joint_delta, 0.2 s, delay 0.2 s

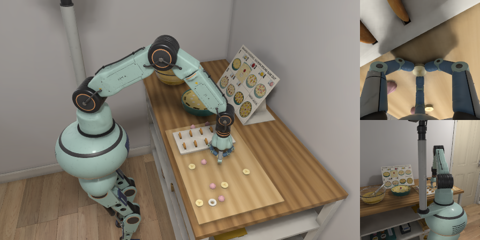R joints 24 48 91 3 38 30, 504 -227 11, 0 0 -100, 56 -83 0, 25, tips 0 -22 132, 17 10 132, -18 10 132. Torso joints 320. Base. Camera 104 -980 921, 21 74 -63, 96 -27 0

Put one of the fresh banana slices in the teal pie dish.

R492467512498521510485t500501499i497498499m503499498 B500500500
